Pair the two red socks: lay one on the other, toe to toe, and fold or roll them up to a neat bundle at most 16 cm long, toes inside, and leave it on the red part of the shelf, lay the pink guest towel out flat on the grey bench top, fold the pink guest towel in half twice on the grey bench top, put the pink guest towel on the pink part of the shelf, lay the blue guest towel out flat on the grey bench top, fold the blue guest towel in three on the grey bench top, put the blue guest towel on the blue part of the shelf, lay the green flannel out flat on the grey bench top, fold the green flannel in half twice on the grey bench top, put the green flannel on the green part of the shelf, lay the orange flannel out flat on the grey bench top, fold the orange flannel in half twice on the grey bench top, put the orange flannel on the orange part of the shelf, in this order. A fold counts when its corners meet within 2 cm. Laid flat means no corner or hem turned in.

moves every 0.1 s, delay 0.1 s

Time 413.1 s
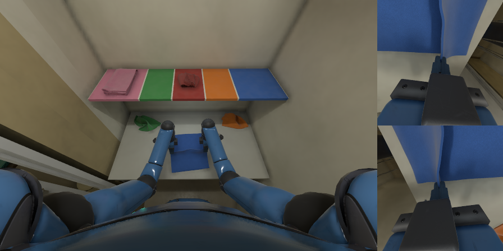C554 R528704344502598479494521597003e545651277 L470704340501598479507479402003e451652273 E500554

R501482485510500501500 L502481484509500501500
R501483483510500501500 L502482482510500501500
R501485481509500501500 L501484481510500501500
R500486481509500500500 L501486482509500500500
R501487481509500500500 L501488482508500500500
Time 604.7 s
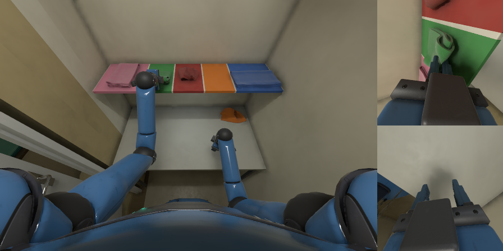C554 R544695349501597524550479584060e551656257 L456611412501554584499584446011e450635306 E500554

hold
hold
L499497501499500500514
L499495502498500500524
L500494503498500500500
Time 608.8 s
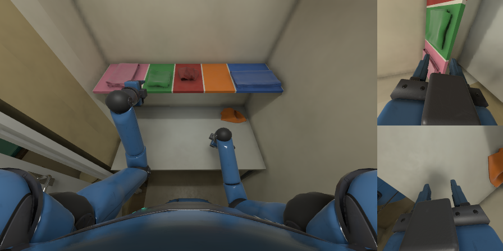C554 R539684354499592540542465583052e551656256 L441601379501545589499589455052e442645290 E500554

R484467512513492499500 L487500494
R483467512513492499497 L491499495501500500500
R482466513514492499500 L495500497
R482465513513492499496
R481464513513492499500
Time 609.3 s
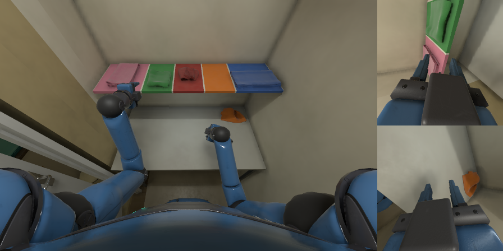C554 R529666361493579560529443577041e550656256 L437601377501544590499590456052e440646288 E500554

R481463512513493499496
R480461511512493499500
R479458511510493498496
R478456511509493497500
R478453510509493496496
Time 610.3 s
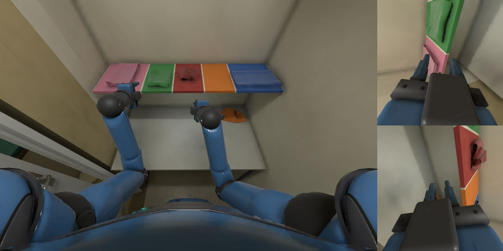C554 R505618373482553583503416555021e537649278 L437601378501544590499590456052e440646289 E500554

R479464516508493497497
R479468521505493498500
R480471526501493498500
R482474534499493499500
R484476541498493499495
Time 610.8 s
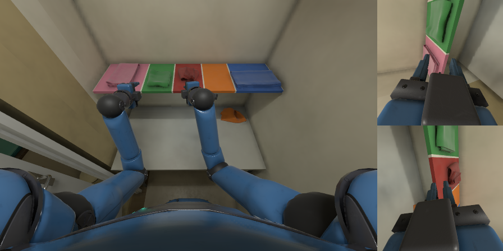C554 R494601386473549583493413549018e529638296 L437601378501544590499590456052e440646289 E500554

R485480547497493499500
R484485549497493499500
R484491548497494499500
R484497545496495499500
R486502542495496499500
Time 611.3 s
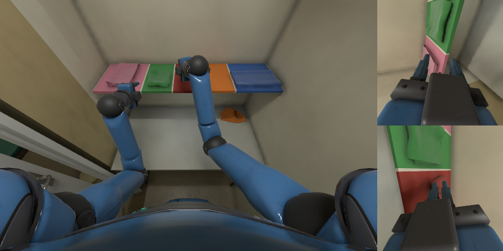C554 R485595412465555576484417553013e526619315 L437601377501544590499590456052e440646288 E500554

R488505538495497499500
R491505531495498499500
R494505523497499499500
R498503512
R500501503500500500500
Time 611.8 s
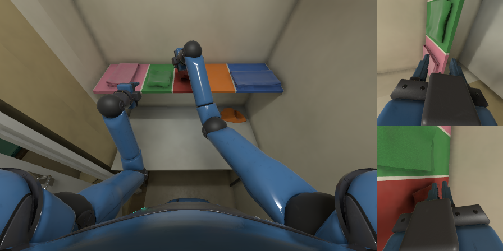C554 R481597427464561570481421558013e525606323 L437601377501544590499590456052e440646288 E500554

hold
hold
R503498491501502501504 L500507495498499499500
R505495481502503501500 L500516491495498498503
R508492470503504501500 L500524486493498497500
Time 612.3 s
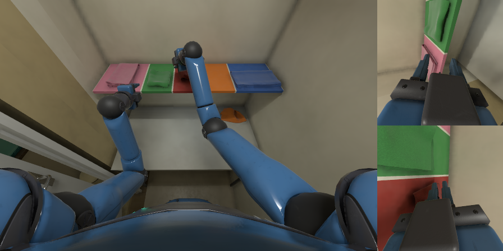C554 R482596423465560572483420558013e525609321 L437604376501547588501588453052e440647286 E500554

R512491462504505502509 L501530482492498496500
R516494457504507502500 L502534480491497495500
R519498456503508502506 L502536480489496495495
R522503455501509503500 L502537483489496495500
R525508455500510503505 L502538485489496495500
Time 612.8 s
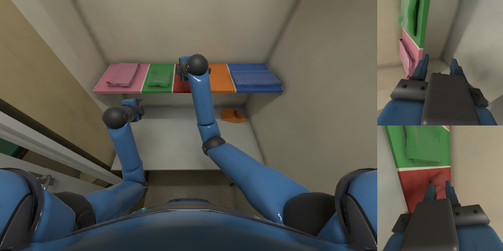C554 R491594401472554580494416554028e526626310 L438623366500562579512578439055e442652274 E500554

R526513455500510503500 L503539486488495495505
R528516455499510503506 L504539487487494495500
R529519459499510503500 L505537488487493495500
R530520465499510504504 L506535488488493495500
R530521473497511506500 L507536490488493495500
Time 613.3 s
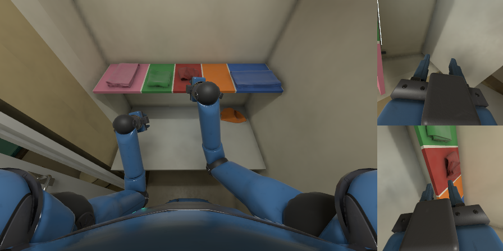C554 R506602378484553583509417554043e532641293 L440644359499578562526560425050e443654266 E500554

R531522480495512508505 L506537491487493495500
R532523485494513509500 L507534492488494495503
R533525488494513510504 L507529493490495496500
R534527488493513510500 L506522495492496497495
R534528487493514510504 L504516497494497497500
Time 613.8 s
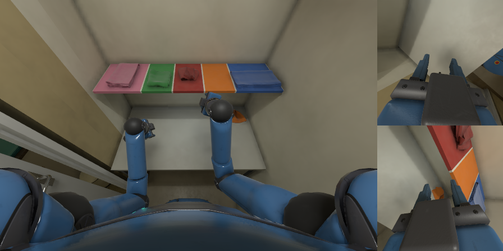C554 R524616369493559580537427557052e541649281 L443661355500589545539542418053e444655263 E500554

R532528488494514510500 L502508499497498498500
R530529491494513510504 L501502500499499499505
R528528494493513510500 L500500500
R526527496493513510503
R524526498494513511500
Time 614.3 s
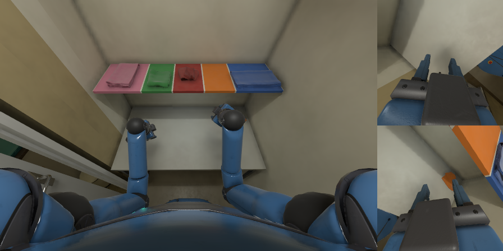C554 R540631365500568573564443552063e548653271 L444664355501591542542538418048e444655263 E500554

R522525500496513511503
R521523501496514511500
R519521501496514511503
R519521503497514510500
R518522505497514510503
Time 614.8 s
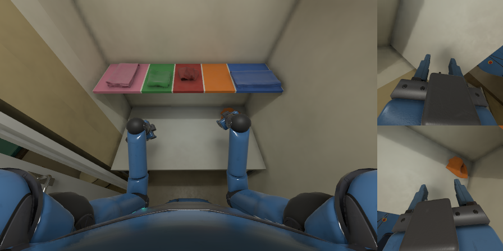C554 R551644365504574568586463536069e551654266 L444664355501590543542538418048e444655263 E500554

R517522506496513511500
R517521508496513511500
R515519509497513510500
R512517509497512509503
R509514508498509507500
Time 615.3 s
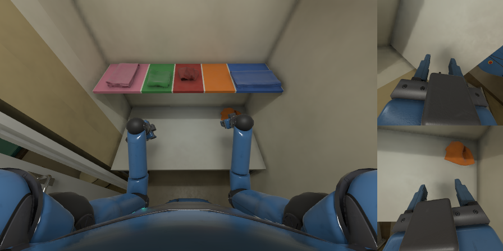C554 R560655370504579561597483515075e553654267 L444664355501590543541538418048e444655263 E500554

R506510506498506505500
R503504503499504503500
hold
R500500500
hold
hold
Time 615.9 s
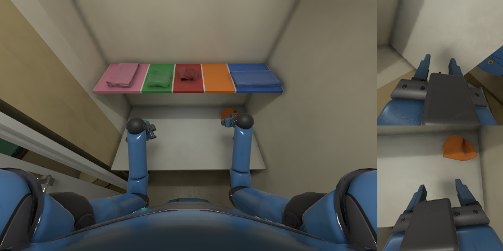C554 R561658371504580560599488509075e554654269 L444664355501590543542538418048e444655263 E500554

R500504500 L500504500
R500511500e500509499 L500511500e500509499
R500518499e500518499 L500519500e500518500
R500524499e500522498 L500524500e500522499
R500525500e500521498 L500525500e500521498
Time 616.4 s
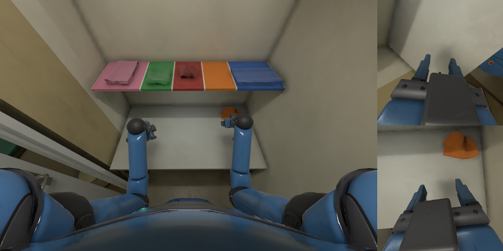C554 R561660371504580560599488509075e554654268 L444665355501591543542538417048e444655263 E500554

R500522500e500521499 L500522499e500521499
R500520500e500521500 L500520499e500521501
R500520500e500521501 L500519500e500521501
R500520500e500521500 L500520500e500521501
R500520500e500521500 L500521500e500521501
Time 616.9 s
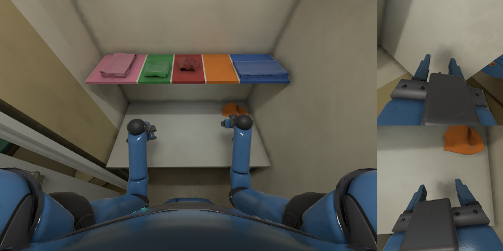C554 R561660371504580560599488509075e554654268 L444666355501590543542538418048e444655262 E500554

R500518500e500521502 L500518500e500521502
R500511500e500517503 L500511500e500517504
hold
hold
hold
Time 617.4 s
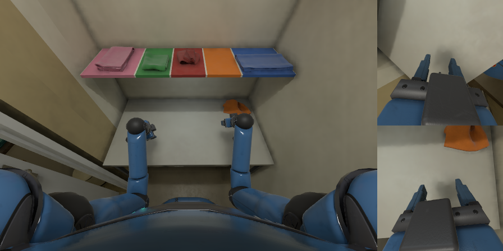C554 R561658371504580560599488509075e554654268 L444664355501590543542538418048e444655263 E500554

hold
hold
R505502509500501501500
R510504519500502501500
R516507528500504501500
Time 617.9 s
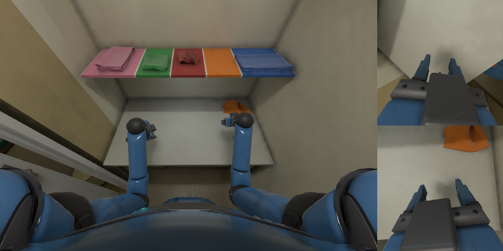C554 R564659376504580560599489508075e555653272 L444664355501590543542538418048e444655263 E500554

R520510535501505502500
R522513538501506503500
R523515539501507503500
R522518539501507503500
R521520538501506502500
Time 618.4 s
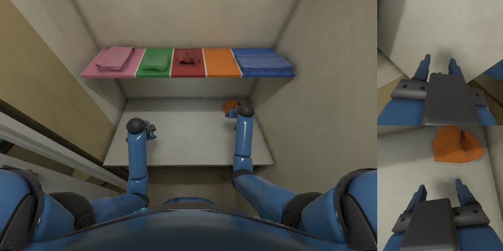C554 R575667396507580560600494496075e559647286 L444664355501590543541538418048e444655263 E500554

R521522537502506502500
R521524537502507503500
R522525536501507503500
R522525535501506502500
R520526532501505502500
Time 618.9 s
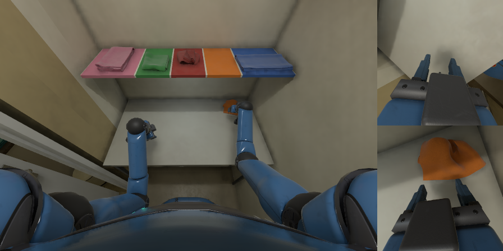C554 R587681416510579560599499484075e564636303 L444664355501590543541538418048e444655263 E500554

R516525527501505501500
R512521520
R508517514500502500500
R504512507
R500509502
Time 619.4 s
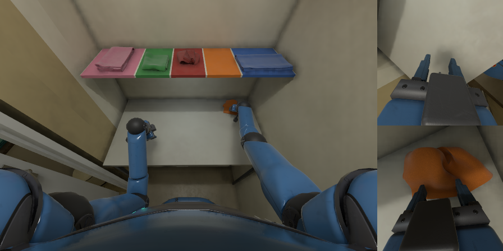C554 R593692426513579560598500479075e568621317 L444664355501590543541538418048e444655263 E500554

R500508501
R500506501
R500504500
hold
hold
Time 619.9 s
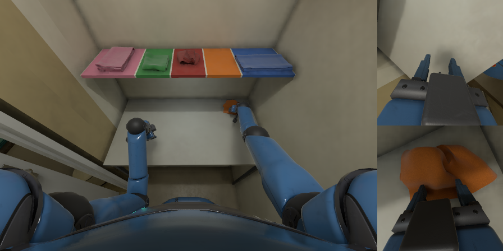C554 R593694427513579560598500479074e569617320 L444664355501590543542538418048e444655264 E500554

hold
R492504498
R483504497498499500500
R473504495
R466504493497499501500 L500500500
R460504490496498501500
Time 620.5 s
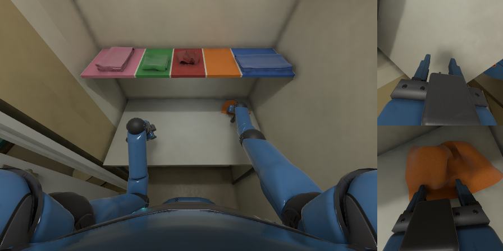C554 R585694426513580559598500480074e563624316 L444664355501590543541538418048e444655263 E500554

R457504489496498501500
R456503489496498501500
R456503489495498501500
R457503488495499501500
R457503486495499501500
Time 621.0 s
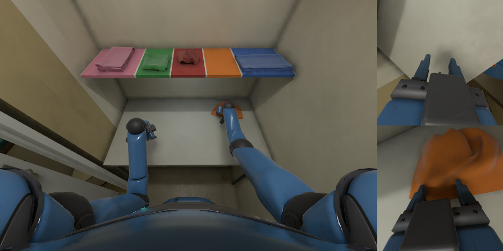C554 R562694421510584554599500483074e553630310 L444664355501590543541538418048e444655263 E500554

R457502485495498501500
R458502483494498501500
R459503482494499501500
R460503481495499501500
R462503480495499501500
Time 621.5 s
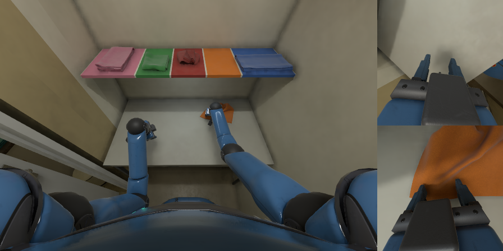C554 R540694413507588547599500485074e544634306 L444664355501590543541538418048e444655263 E500554

R463503479495499501500
R464504479494498501500
R465504478494498501500
R466504476493499501500
R467505473492499501500
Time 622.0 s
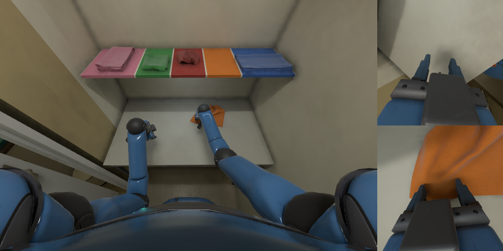C554 R521694402505592539599500488075e537636302 L444664355501590543542538418048e444655263 E500554

R468505470492498501500
R469504467492498501500
R471504466492499501500
R473505465492498501500
R475505465493498501500
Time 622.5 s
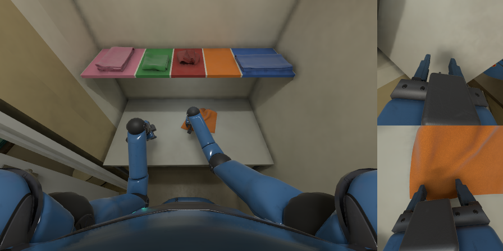C554 R504695386503596527600500490075e532639296 L444664355501590543541538418048e444655263 E500554

R478504466493499501500
R484504471494499500500
R489504478496499500500
R495504487
R498503494
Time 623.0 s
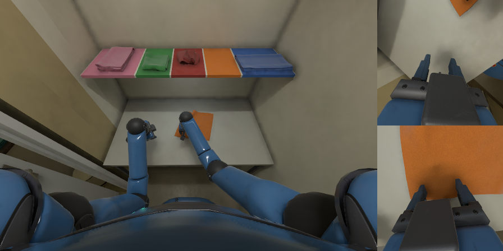C554 R495695373502598519600500493075e530642290 L444664355501590543542538418048e444655263 E500554

R500503497498500500500
hold
hold
R500503498
R500504498
Re501496498 L500501500e500495497
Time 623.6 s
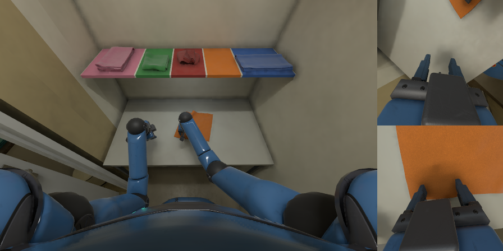C554 R495695372501598517600500493075e530642290 L444664355501590543542538418048e444655263 E500554

Re501491498 Le500491495
Re501488498 Le500488493
Re501486498 Le500486492
Re501484499 Le500484491
Re500482499 Le500482491
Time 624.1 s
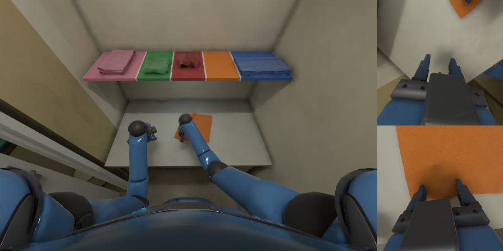C554 R495701372502598517600500493075e530641290 L444670355501591542542538417048e444655259 E500554

Re500480500 Le500481491
Re500479500 Le500480492
Re500479501 Le500480492
Re499479502 Le500481493
Re499480502 Le500482494
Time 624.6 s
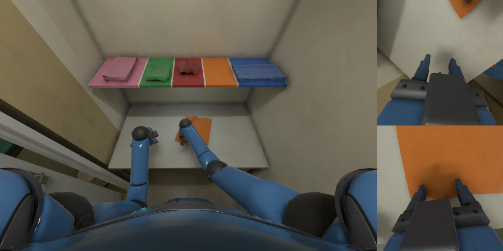C554 R495712372502598517600500493075e529640292 L444681355501591542542538417048e444655255 E500554

Re499483502 Le500485495
Re499486502 L500499500e500488497
R500503498e499489501 Le500491498
hold
hold
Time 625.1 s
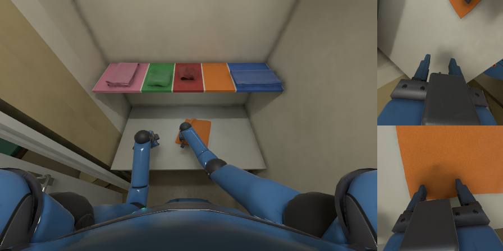C554 R495719372502598517600500493075e529640293 L444688355501591542541538417048e444656253 E500554

hold
hold
hold
R500503492499499500500 L499501499498502501500
R500503486498499500500 L498503497497504502505
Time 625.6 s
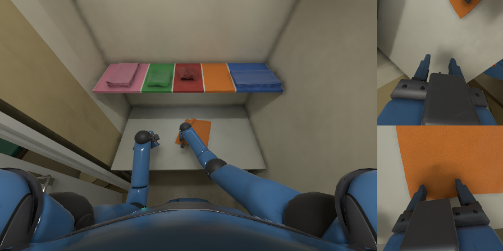C554 R495719371501598517600500493075e529641292 L444688355501591541540538417048e444656253 E500554

R499503479497498500500 L497505495495506502500
R498504474496497501500 L496506493494507502503
R497504470495497500500 L495506491493508503500
R496505467495497500500 L495506490493509503500
R496504466495497500500 L495506491493510503500
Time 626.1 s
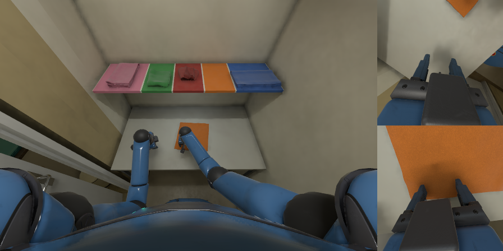C554 R493719358500599511600500498075e532646283 L442691351501595531526530408051e444656255 E500554

R497504466495497500500 L495506492493509503500
R496504467496497500500 L495506492493508503500
R496504467496497500500 L496506492493508503503
R496504467496497500500 L497505493495507502500
R496504468496497500500 L497503495496505502500
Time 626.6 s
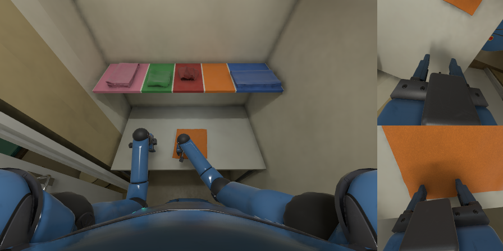C554 R491719341500600505600500504075e535651273 L439695346501598519510519402054e444656257 E500554

R496504469496497500500
R496504472496498500500
R497504477497498500500
R498504482 L500500500
R499504489498499500500
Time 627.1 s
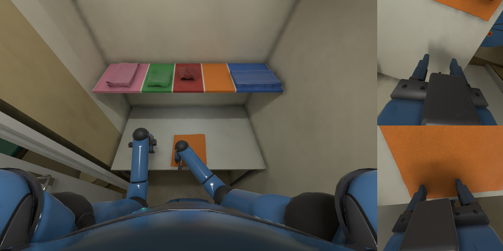C554 R488720329500600501600500508075e537653266 L439695346500598517508517402054e444656258 E500554

R500504494
hold
hold
R502494498500499500500
R502485499500496500497
R503481502501492500496
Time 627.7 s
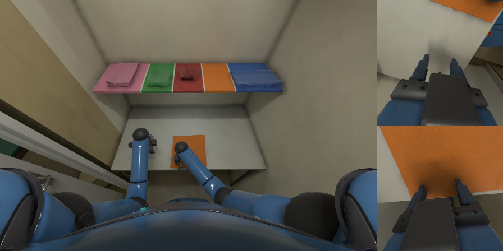C554 R489718328500600500600500510075e538653265 L439695345500598517508517402054e444656257 E500554

R505482503501489500506
R509485503501486499500
R512488504501484499497
R516490505501483499500
R518491506501483499500
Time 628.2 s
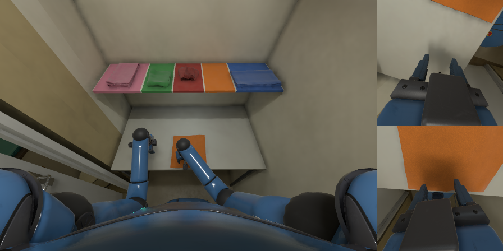C554 R493709330500600502594499534068e540654264 L439695345500598517508517402054e444656258 E500554

R520493505501483499500
R521494505502483499496 L501500500
R521494505502483499500 L505502499
R521495506501483499497 L509504499499501500500
R520497506501483499500 L513507498498501500500
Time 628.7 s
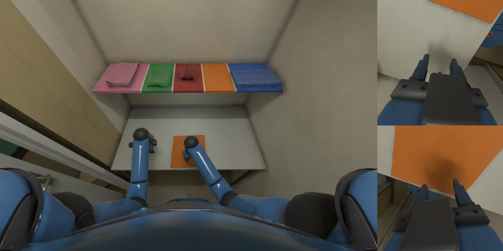C554 R504706333500600505578496563060e544655261 L440696345500599517508517402054e444656257 E500554

R519498506501483499500 L517508498498501500500
R517500506501483499500 L520509498498502500500
R516501506500483499497 L522509497498502500500
R515502505500483499507 L523509497498502500500
R514502505500483499500 L522509498497502500500
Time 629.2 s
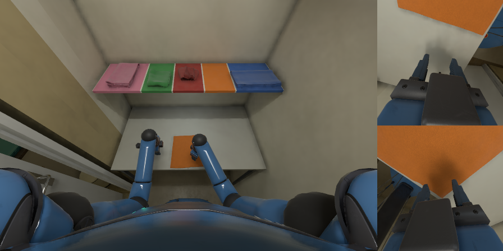C554 R514705336500600506553495584058e546655260 L451700344500599513505513401054e445656258 E500554

R515502505500483498500 L522509498497502500500
R514503506500483498500 L522509497498502500500
R514505506500483499500 L522509497498501500500
R514506506499483499497 L522509498498501500500
R513507505499484499500 L521509498498502500500
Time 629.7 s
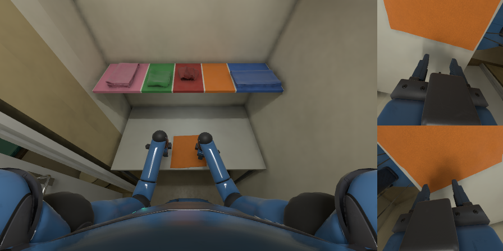C554 R522707339500600506523495597058e548655261 L463706343499600508502508400054e447655260 E500554

R511506505500486499506 L518508498498502500500
R509505503500489499500 L515506498498501499500
R507504502500492499500 L512504498
R503502501500495499500 L506502499
hold
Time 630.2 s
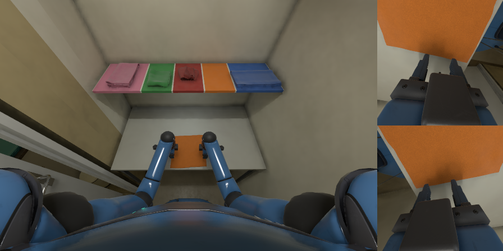C554 R527710341500600505501495600054e548655261 L471709342500600505499505400054e449655262 E500554

R500500500
hold
hold
hold
R500503500 L500504500499501501500
R500508501499501500500 L500508500
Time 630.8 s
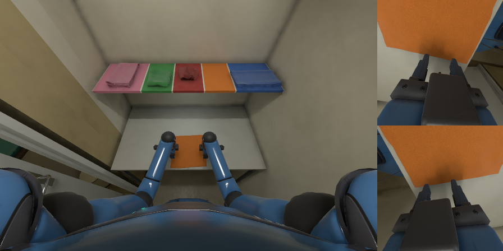C554 R527711341501600505501495600054e548655262 L471710342500600505499505400054e449655262 E500554

R499512501 L501511500498501500500
R499513502498501500500 L501513500
R499514501498501500500 L501514501498501500500
R499514501498501501500 L501514500498501500500
R499512500498501500500 L500512500498501500500
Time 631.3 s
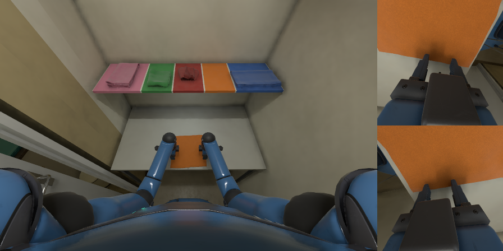C554 R527718342501600501502498600054e547654264 L472716342499600502497502400054e449654265 E500554

R500509501499501500500 L499509500
hold
L500501500
hold
hold
